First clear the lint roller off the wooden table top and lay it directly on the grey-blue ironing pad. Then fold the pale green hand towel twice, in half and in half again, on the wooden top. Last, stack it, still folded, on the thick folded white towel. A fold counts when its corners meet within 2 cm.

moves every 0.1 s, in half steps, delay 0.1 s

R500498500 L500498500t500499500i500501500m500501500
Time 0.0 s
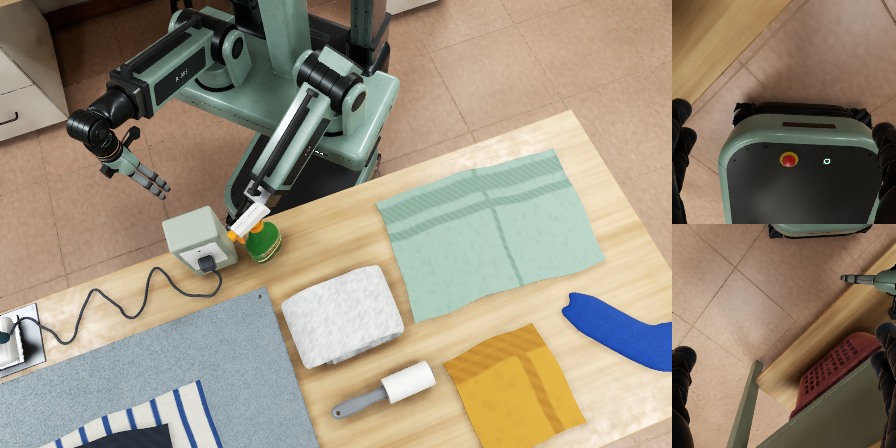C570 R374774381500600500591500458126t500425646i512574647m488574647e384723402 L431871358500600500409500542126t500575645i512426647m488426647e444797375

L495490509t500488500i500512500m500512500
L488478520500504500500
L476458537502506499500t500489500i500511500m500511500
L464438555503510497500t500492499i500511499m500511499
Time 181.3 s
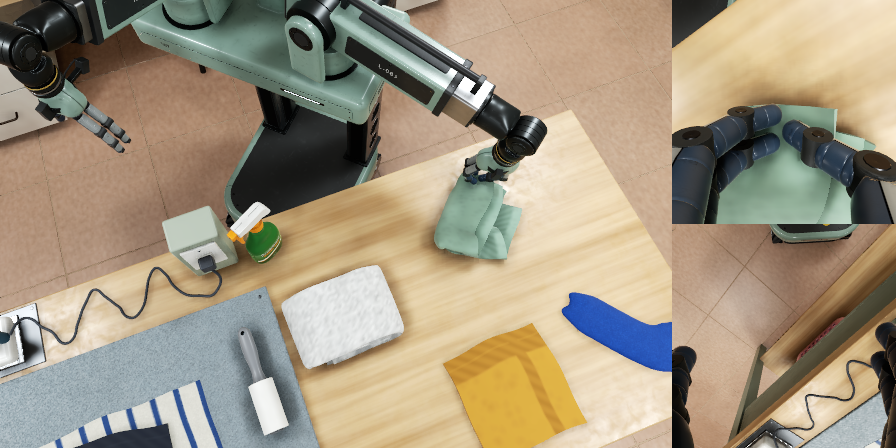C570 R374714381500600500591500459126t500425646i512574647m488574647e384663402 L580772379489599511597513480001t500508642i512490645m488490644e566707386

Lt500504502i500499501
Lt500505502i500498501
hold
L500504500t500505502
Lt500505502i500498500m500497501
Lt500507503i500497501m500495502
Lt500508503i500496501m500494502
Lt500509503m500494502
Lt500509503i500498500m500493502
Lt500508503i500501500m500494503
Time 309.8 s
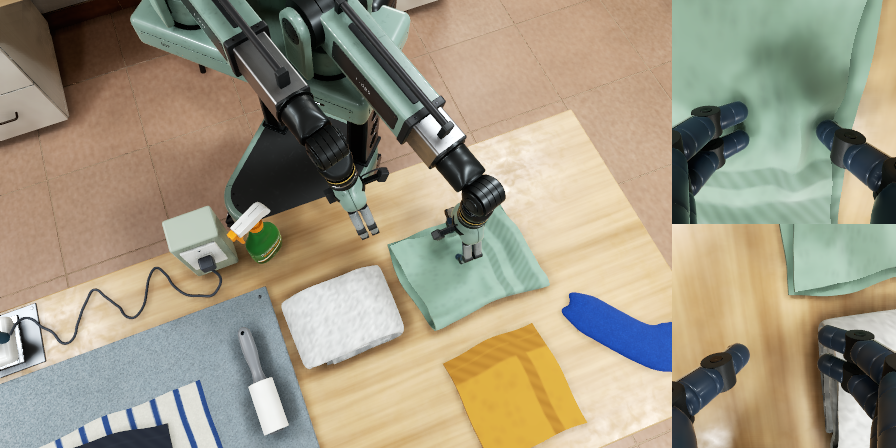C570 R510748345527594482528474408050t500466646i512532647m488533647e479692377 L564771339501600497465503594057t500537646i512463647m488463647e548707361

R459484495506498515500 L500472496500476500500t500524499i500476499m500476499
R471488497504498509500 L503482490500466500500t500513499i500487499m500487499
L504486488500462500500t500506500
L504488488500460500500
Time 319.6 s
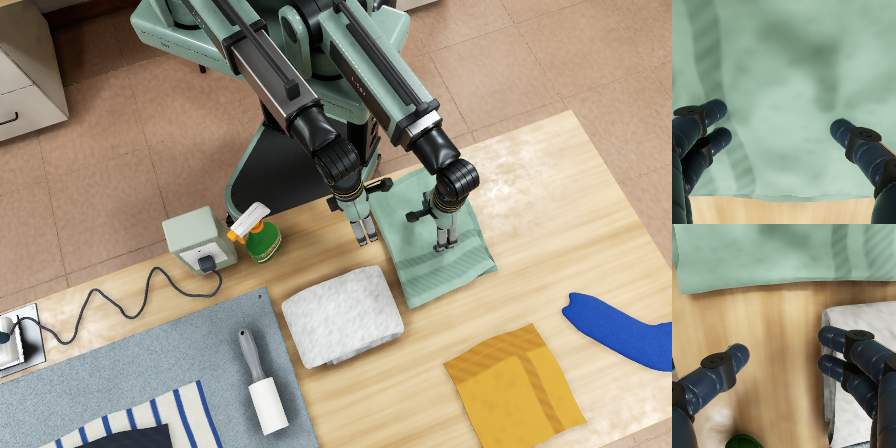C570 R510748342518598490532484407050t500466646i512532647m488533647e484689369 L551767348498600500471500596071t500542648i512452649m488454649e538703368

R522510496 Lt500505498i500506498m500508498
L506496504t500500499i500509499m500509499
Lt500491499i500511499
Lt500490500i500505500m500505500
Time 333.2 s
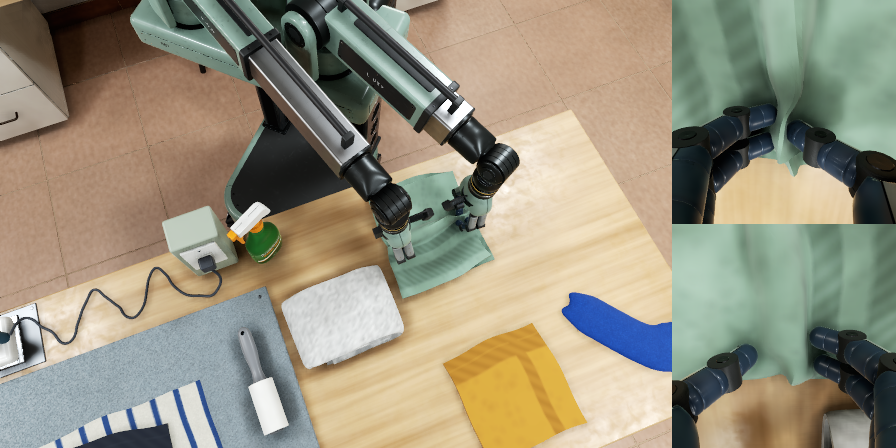C570 R530772339514599502535497406038t500472645i512526646m488529646e506709357 L568773355493600495465502594006t500510643i512488645m488487645e555708375

Ri500499501m500499501
R501502497
Rt500499500
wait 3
R500508500
R500516500
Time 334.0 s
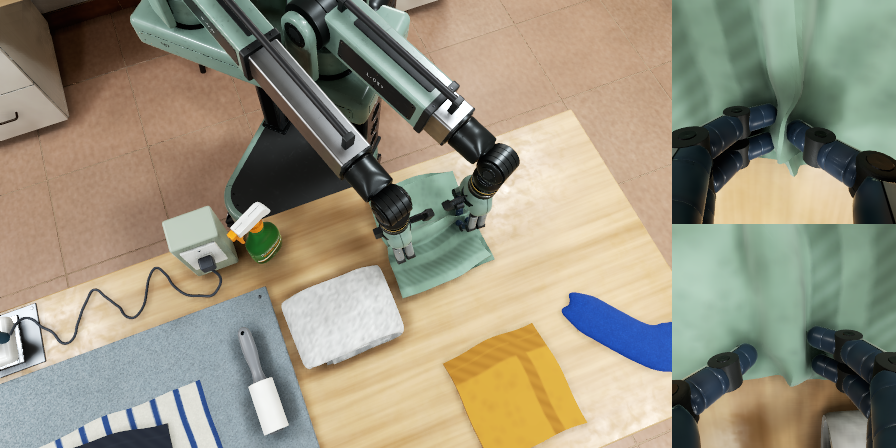C570 R530772339514599502535497406038t500472645i512525647m488528646e506709357 L568773355493600495465502594006t500510643i512488645m488487645e555708375

R500518500
hold
hold
R500512500t500500501
hold
R499510498
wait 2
R500506500
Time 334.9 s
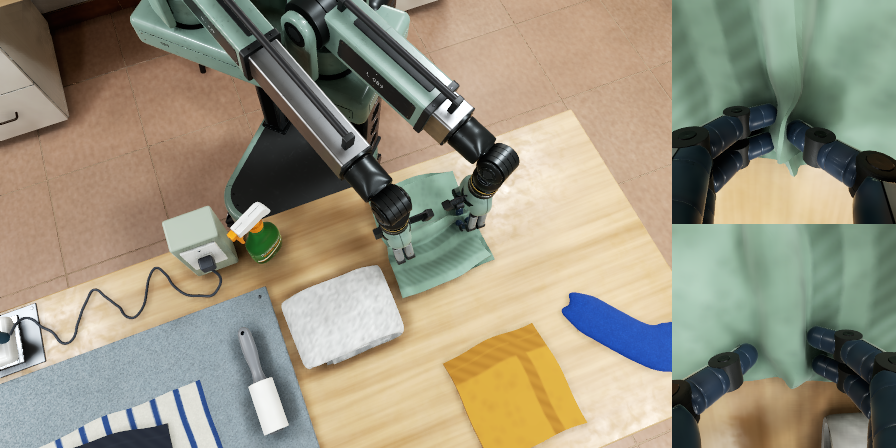C570 R530773339514599502535497406037t500472645i512525647m488528646e506710357 L568773355493600495465502594006t500510643i512487645m488487645e555708375

R500500500
R500496500t500497500i500503500m500502501
R500492500t500493500i500508500m500506500
R498492505t500490500i500512500m500508500
R495494509t500491500m500508500
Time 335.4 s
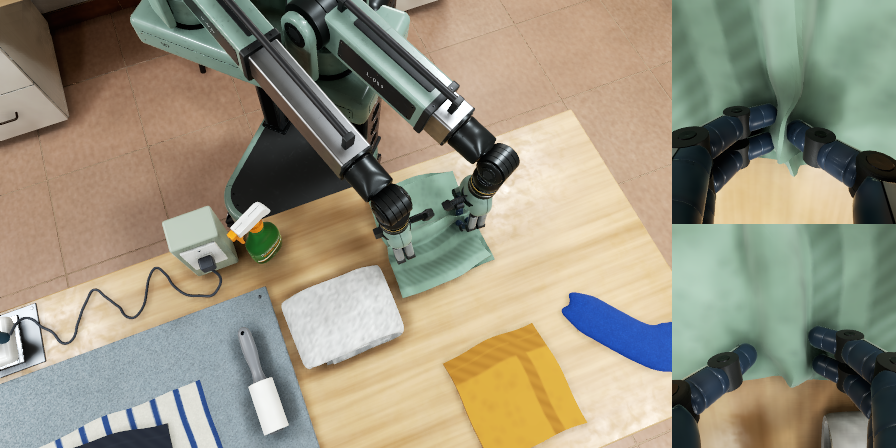C570 R530772339514599502535497406041t500470645i512527647m488529646e506709357 L568773355493600495465502594006t500510643i512488645m488487645e555708375

R495502509m500506500
R498506505m500503500
R498508501t500499500
hold
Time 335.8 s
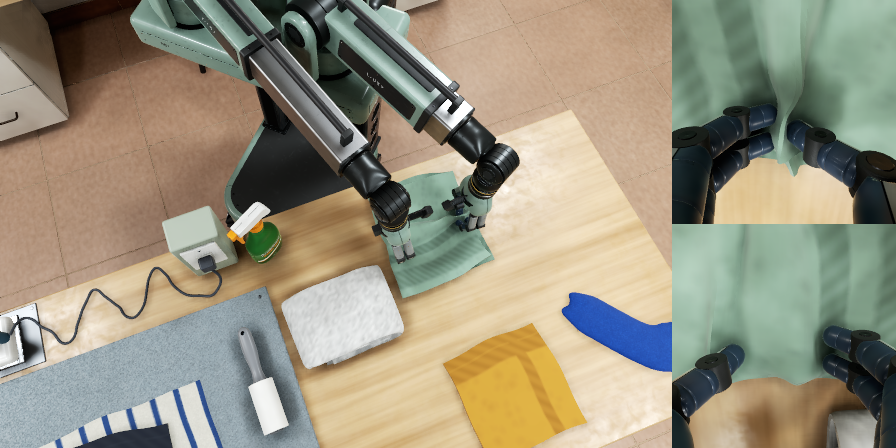C570 R530772341514599502535497406057t500462645i512536647m488537646e505709358 L568773355493600495465502594006t500510643i512488645m488487645e555708375

Rt500499501
Rm500500501
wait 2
R499506498
R499514498
R499516498
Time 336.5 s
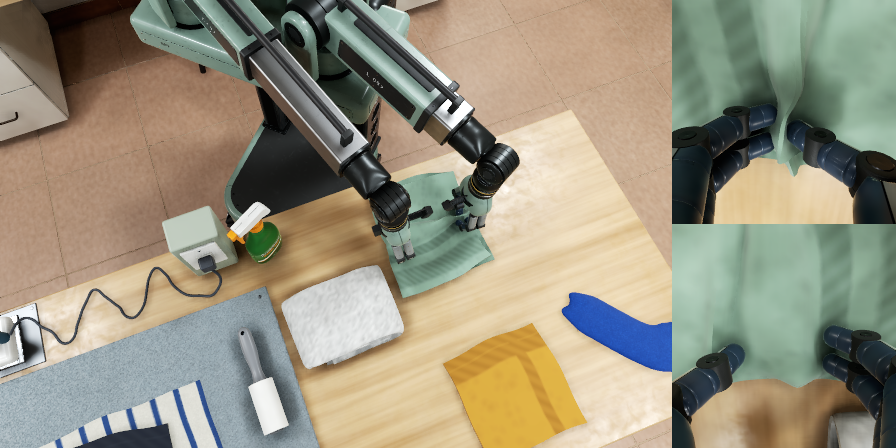C570 R530772341514599502535497406057t500462646i512536647m488537647e505709358 L568773355493600495465502594006t500510643i512488645m488487645e555708375

R498512501m500501500
hold
hold
R499510498t500498500i500501500
hold
hold
Rm500501501
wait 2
Rt500504500i500497500m500497500
R499512498t500513498i500490499m500491499
Rt500521495i500484497m500484497
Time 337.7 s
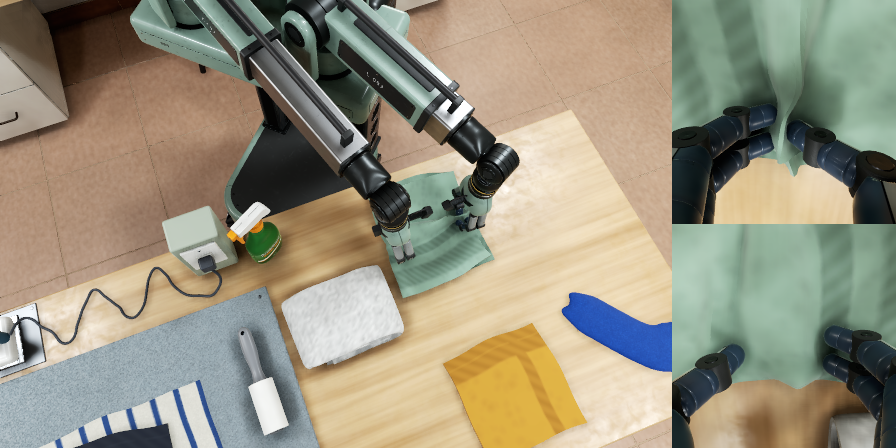C570 R530773341514599502535497406057t500463645i512537647m488537646e506710358 L568773355493600495465502594006t500510643i512487645m488487645e555708375

Rt500522495i500483497m500482497
Rt500518496i500485497m500483498
R498508501t500508499i500491499m500489499
R498508501t500503501m500492500
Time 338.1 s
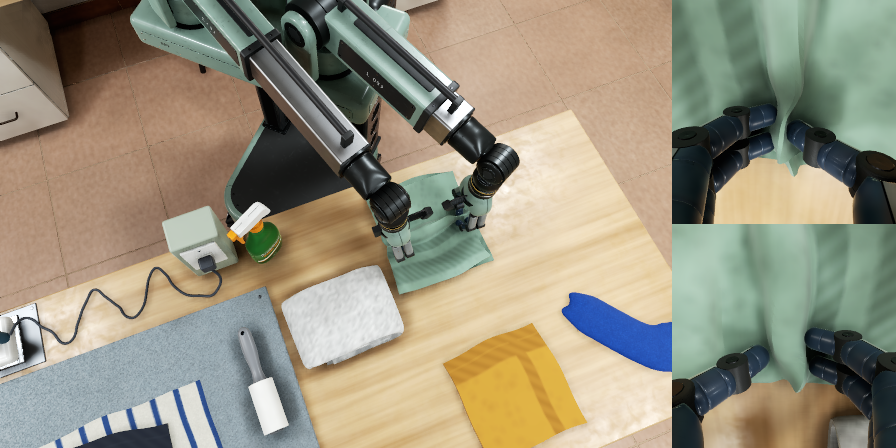C570 R530773340514599502535497406022t500483641i512521644m488524644e506710358 L568773355493600495465502594006t500510643i512488645m488487645e555708375

R498510501t500499502i500498501m500495501
Rt500497503i500500502m500497502
R498512501t500496503i500501502m500498502
Rt500496502m500499502
Rt500494502i500503501m500501502
R498512501t500498502i500501501m500502502
Rt500501501i500498500m500499501
R498512501t500505499i500495499m500497500
R498512501
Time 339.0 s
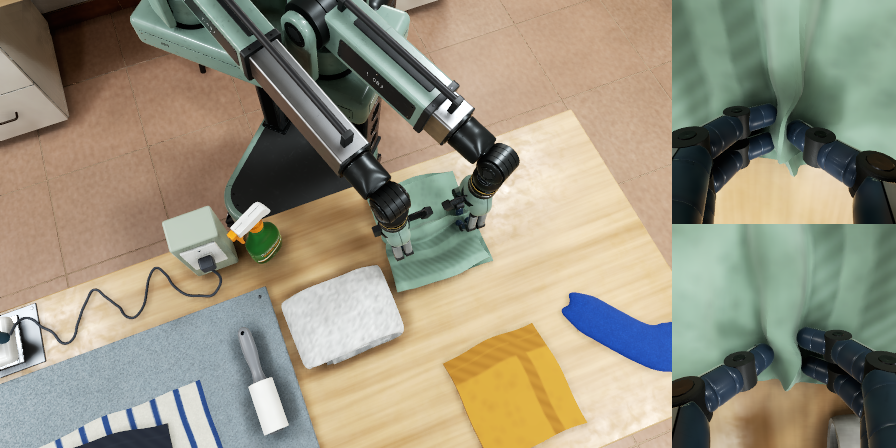C570 R530773340514599502535497406016t500485644i512517646m488520645e506710358 L568773355493600495465502594006t500510643i512487645m488487645e555708375

Rt500510496i500491497m500492498
Rt500516493i500487495m500487496
Ri500487495m500486496
Rm500487497
Rt500512495i500488496
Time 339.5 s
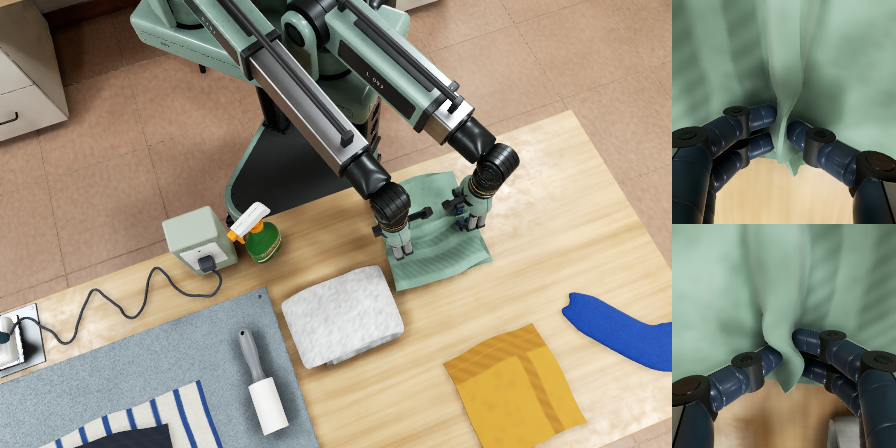C570 R530773340514599502535497406007t500491642i512513645m488517644e506710358 L568773355493600495465502594006t500510643i512488645m488487645e555708375

hold
R498512501
Ri500488495m500487497
hold
Rt500513494
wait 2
R496506501t500510495i500489496m500489498
R497502503t500500499i500498499m500496500
R497494503t500487502i500510501m500506502
R496488506t500483503i500513501m500509502
R495484509495500498500t500482503i500514501m500511502
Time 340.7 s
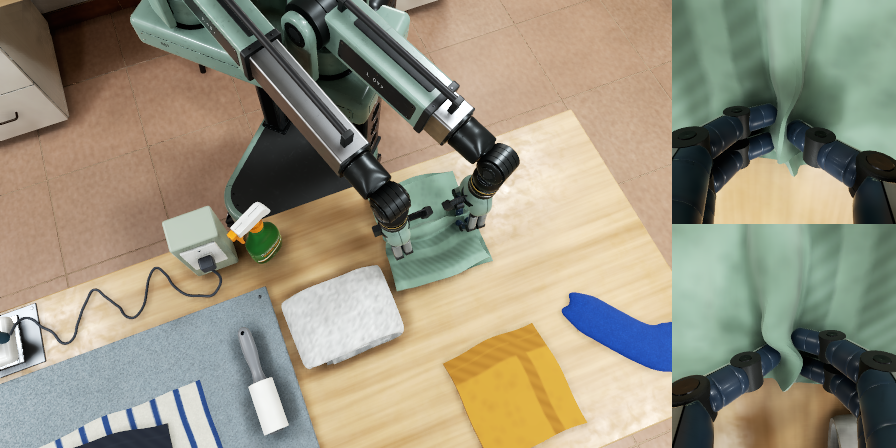C570 R530773341514599502535497406011t500487643i512514645m488517645e505710359 L568773355493600495465502594006t500510643i512488645m488487645e555708375

R494484513490500495500t500486502i500508501m500510502
R495492510490500495500t500494501m500506501
R496502506t500500501m500501500
R498506501t500503500m500498500
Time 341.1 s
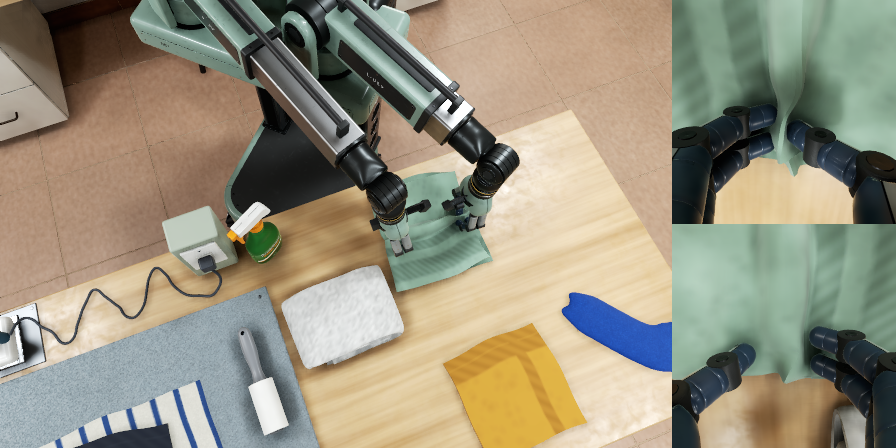C570 R529771343516599498534493406040t500470646i512526646m488528647e503708363 L568773355493600495465502594006t500510643i512488645m488487645e555708375

hold
Rt500504499i500497500m500497500
Rt500507498i500494499m500495499
Rt500507498i500494499m500494499
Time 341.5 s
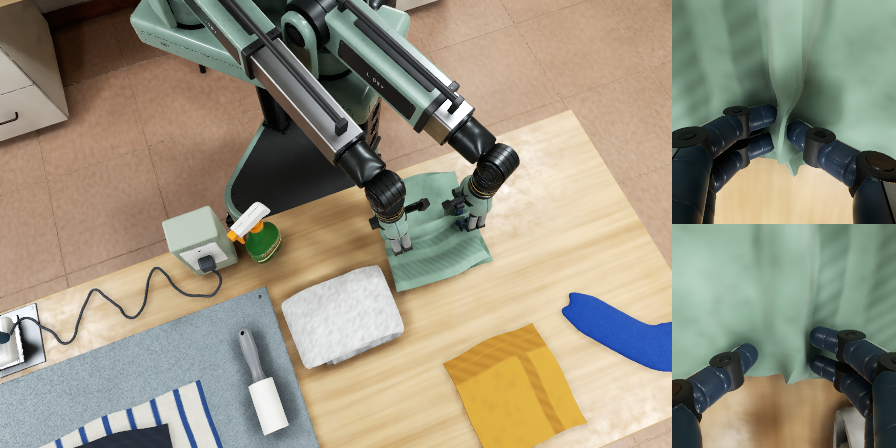C570 R529771343516599497534492407036t500473646i512526646m488526647e503708364 L568773355493600495465502594006t500510643i512488645m488487645e555708375

Rm500496499
Rt500501500i500498500
hold
R498498501497500499500t500499501i500500501
R497498503495500498500t500496501i500504501m500503501
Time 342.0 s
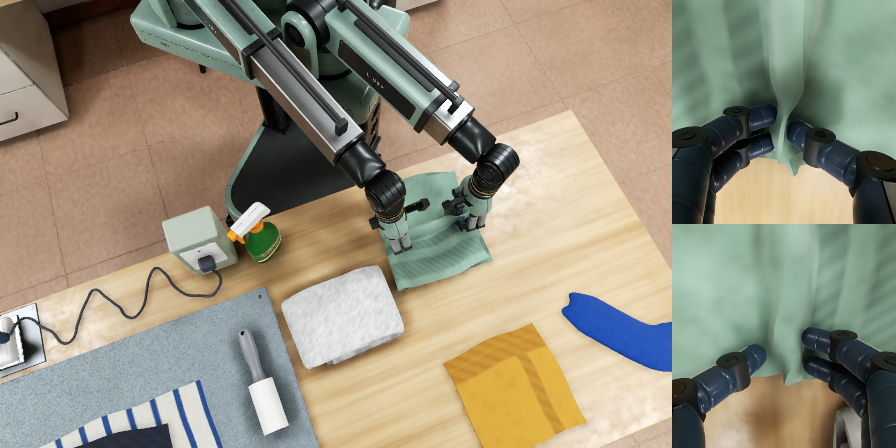C570 R529771343516599497534492407026t500478644i512521646m488522646e503709364 L568773355493600495465502594006t500510643i512488645m488487645e555708375

R498500505492500497500t500493501i500507501m500506501
R497504503t500493501i500507500m500507501
R498506501m500505500
R500508500t500496501
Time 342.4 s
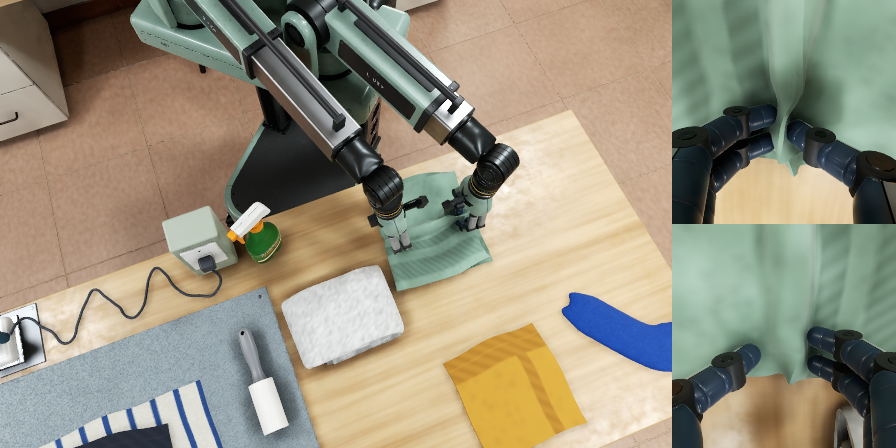C570 R529772343517598494534488407035t500473645i512526647m488526647e502709366 L568773355493600495465502594006t500510643i512488645m488487645e555708375

Rm500501500
R500506500
R500508500t500496501
Rt500495501
R500508500
Rt500494501
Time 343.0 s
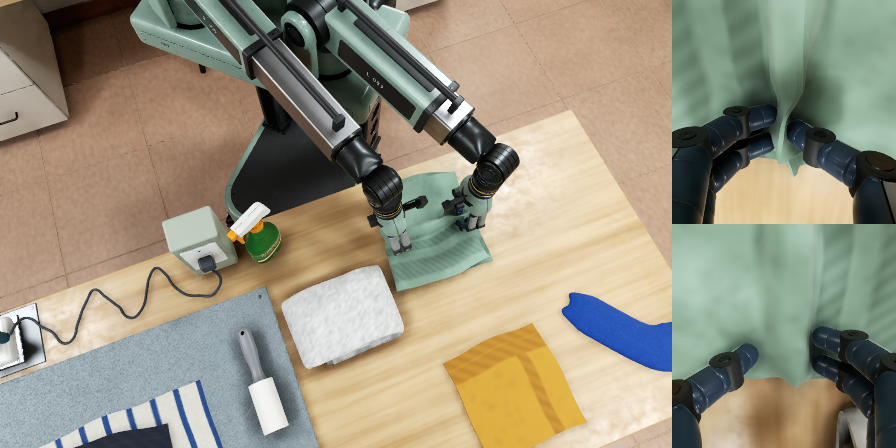C570 R529772343517598493534488407039t500472645i512528646m488529647e502709366 L568773355493600495465502594006t500510643i512488645m488487645e555708375

hold
Rt500494501
Rt500493501
hold
R500508500t500497501m500499500
R499508498t500504500i500496499m500495499
R500510496t500511498i500491498m500491498
R502510493497500499500t500518495i500485496m500485496
Rt500519494i500485496m500484496
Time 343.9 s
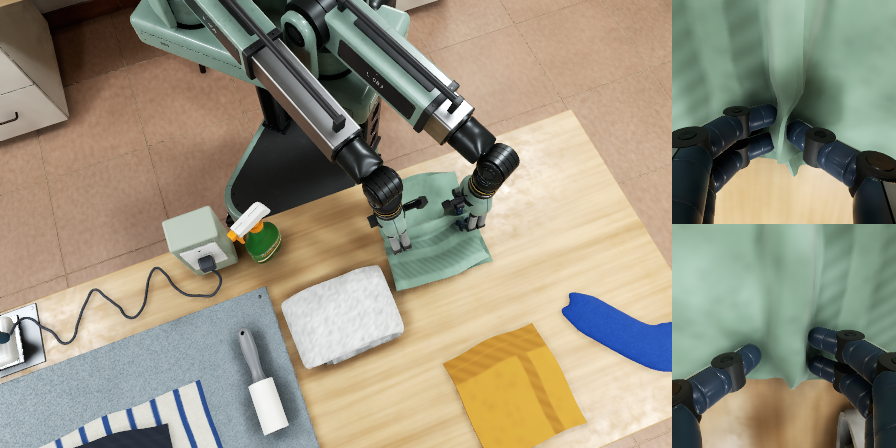C570 R529773343517598494534488407029t500477644i512523645m488524646e502710366 L568773355493600495465502594006t500510643i512488645m488487645e555708375

R502508493496500500500t500516495i500487497m500486497
R500508494t500510497i500491498
R500508494497500499500t500505500i500494500
R500508494t500501501i500496500m500495499
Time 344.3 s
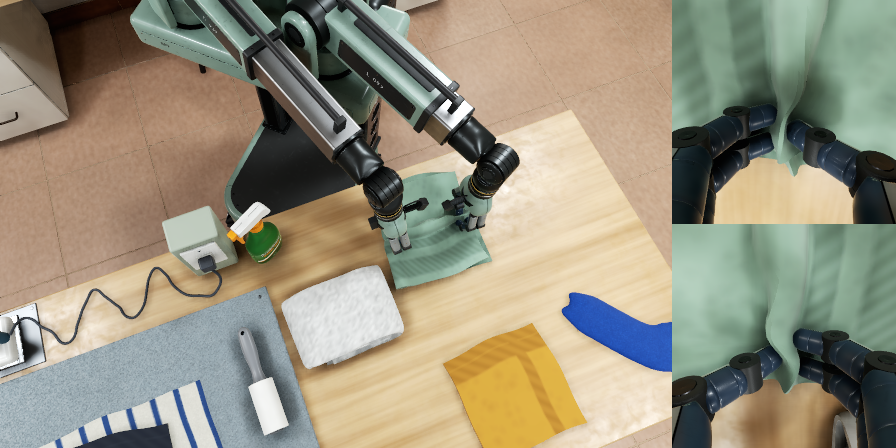C570 R529773342518598492534486407007t500490640i512514644m488516644e502710366 L568773355493600495465502594006t500510643i512488645m488487645e555708375

Rt500498502i500498500m500497500
Rt500498503i500500501m500498501
Rt500497503i500501501m500500501
Rt500496502i500502501
Rt500496502i500501501m500500501
hold
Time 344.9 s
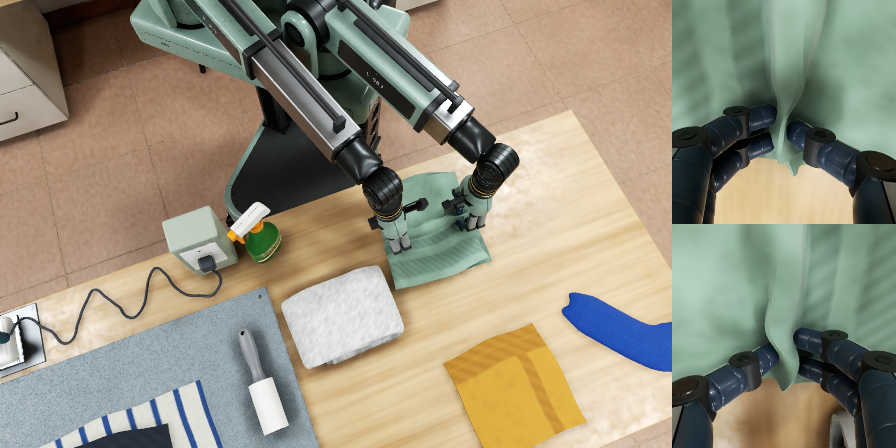C570 R529773342518598491534485407011t500488643i512515646m488516645e502710366 L568773355493600495465502594006t500510643i512488645m488487645e555708375

R499506498t500496502i500501500m500501501
R499500498t500495502i500501500m500502501
R499492498504500500500t500483503i500513501m500513501
R499484498510500505500t500484503i500511501m500511501
R500480496517500506500t500481502i500513501m500515501
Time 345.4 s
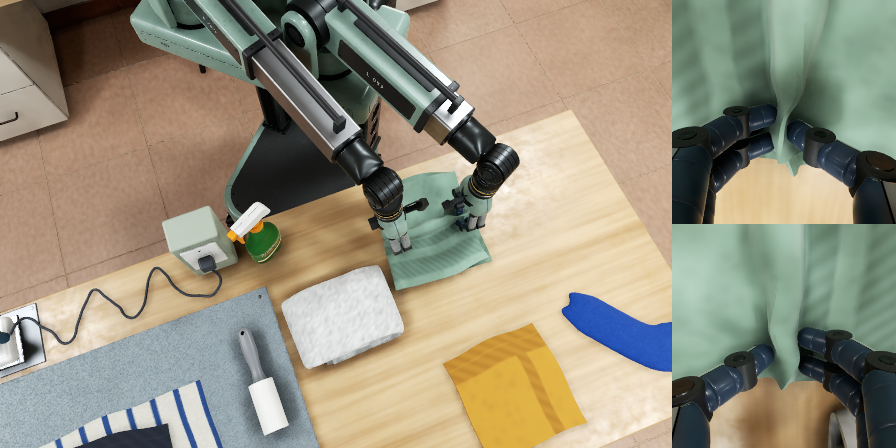C570 R529772342518598492534486407023t500481644i512521647m488521646e502710366 L568773355493600495465502594006t500510643i512488645m488487645e555708375

R502480495521500509500t500480500i500511500m500513500
R502484493517500506500t500485500i500510500
Rt500482500i500519500m500518500
Rt500487500i500518500m500516500
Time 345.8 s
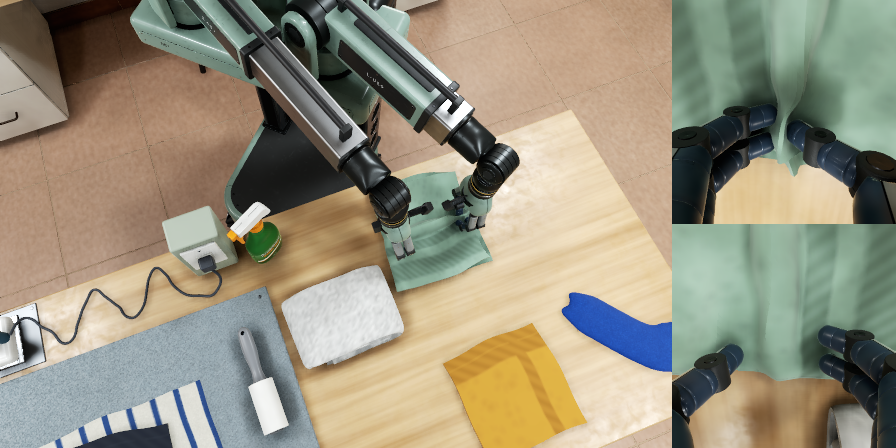C570 R530769341514599502535497406057t500460645i512534647m488535647e505707360 L568773355493600495465502594006t500510643i512488645m488487645e555708375

Rt500491500
hold
hold
R498504501
R498510501
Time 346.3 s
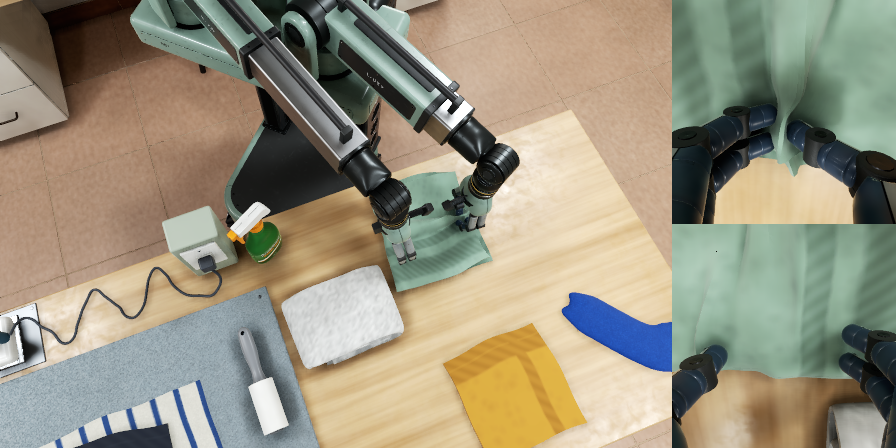C570 R530769341514599503535498406083t500449646i512550647m488549647e505706358 L568773355493600495465502594006t500510643i512488645m488487645e555708375

R500510500
R499508498
hold
hold
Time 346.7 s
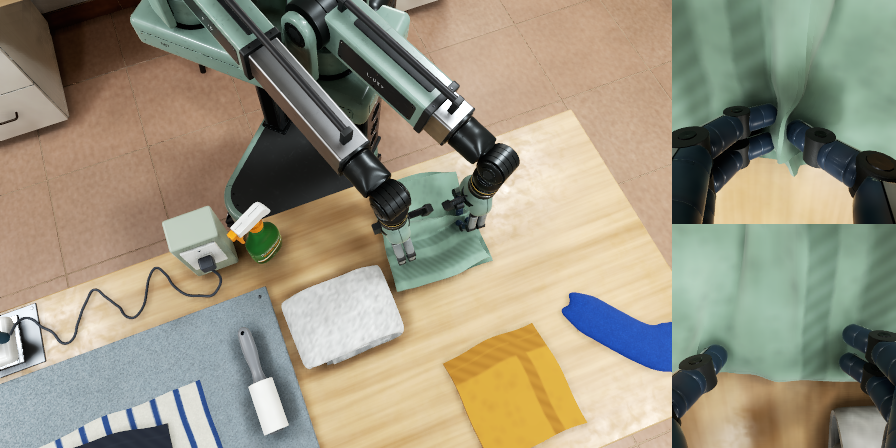C570 R530771341514599503535498406083t500449646i512550647m488549647e505708359 L568773355493600495465502594006t500510643i512488645m488487645e555708375

hold
hold
R500508500
R500514500
R500518500
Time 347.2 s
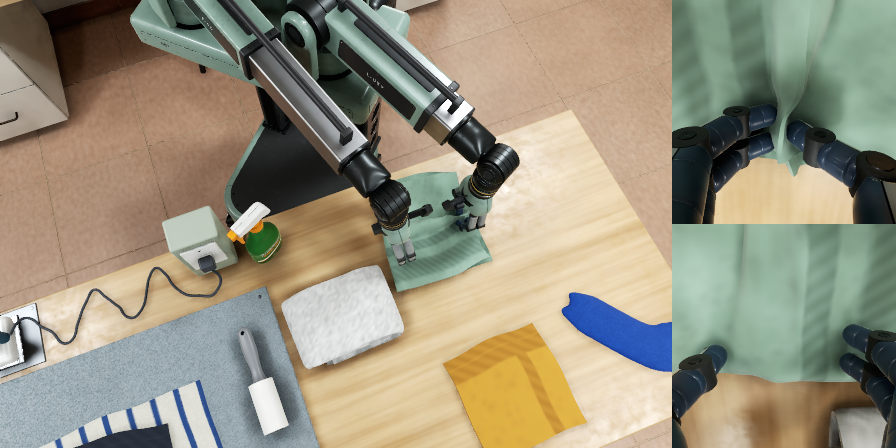C570 R529771341514599503535498406083t500449646i512550647m488549647e505708358 L568773355493600495465502594006t500510643i512488645m488487645e555708375

R499516498
R497514499
R497510499503500501500
R497508499
